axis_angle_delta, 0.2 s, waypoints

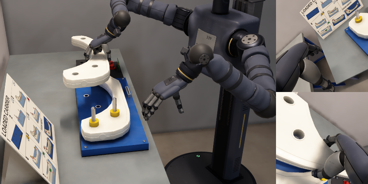R 534 -221 201, 0 -1 -100, 87 -49 0, 70, tips 15 5 125, 24 92 125, 6 87 125, -10 43 56, -22 42 51. L 579 355 257, 0 0 -100, -94 35 0, 96, tips 15 12 123, 21 -106 124, 4 -106 125, -13 -107 122, -28 -104 102. Base. Camera 1198 1229 903, -45 -76 -47, -86 51 1

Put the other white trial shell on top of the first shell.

right position: 0.1 5.6 0.1; rotation: 0.05 0.07 -1.00 0.4; gripper: 5.5; thumb: 0.2 3.3 -0.4; index: -0.1 -2.2 -0.1; middle: 0.0 -1.2 -0.1; ring: 0.0 0.0 0.0; little: 0.0 0.0 0.0
left position: 0.0 0.0 0.0; rotation: -0.93 -0.36 0.09 0.1
base: 0.0 0.0 0.0
